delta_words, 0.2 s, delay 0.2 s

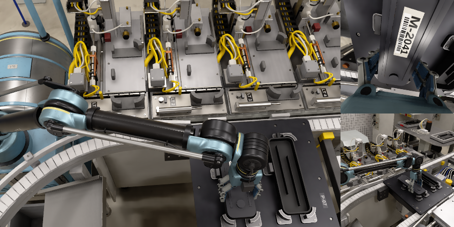R 243 1099 288, 1 98 -18, 100 0 8, 90. Camera 2019, 2 89 46, 100 -2 0

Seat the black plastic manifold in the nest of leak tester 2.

R left 7 up 48 away 34 tipaway 0 close 10
